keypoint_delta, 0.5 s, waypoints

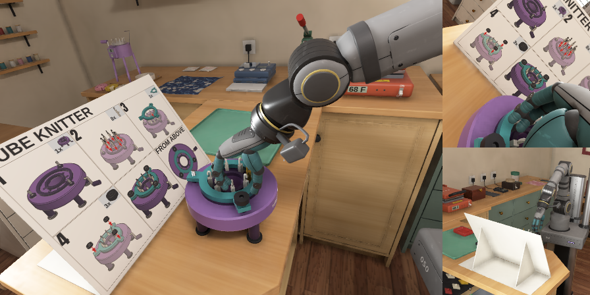R 1 279 330, 0 100 0, -92 0 39, 38, tips 13 14 104, 18 65 105, 3 64 105. Base. Camera 425, -6 52 85, 99 11 0

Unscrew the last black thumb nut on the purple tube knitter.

R501526499496500502504500498t500499500i500500501m500500500
